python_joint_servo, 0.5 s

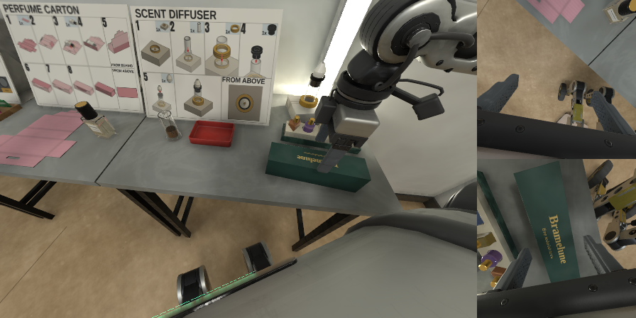R joints 129 81 -113 142 -74 95 5, 262 -273 91, 0 0 -100, -82 57 0, 80. L joints -26 132 37 82 126 -98 17, 431 367 255, 0 0 -100, 0 -100 0, 110. Torso joints 240. Base. Head -20 52. Camera 111 -26 347, 58 -21 -78, -34 -94 0
right.servo_j([2.260, 1.412, -1.980, 2.481, -1.290, 1.661, 0.090])
right.gripper.move(0.080)
left.servo_j([-0.457, 2.300, 0.649, 1.432, 2.202, -1.706, 0.303])
left.gripper.move(0.110)
torso.move(0.240)
base.move(0.000, 0.000, 0.000)
head.move(-0.348, 0.899)

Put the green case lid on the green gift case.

right.servo_j([2.158, 1.425, -2.037, 2.503, -1.430, 1.575, 0.090])
right.gripper.move(0.077)
head.move(-0.346, 0.899)
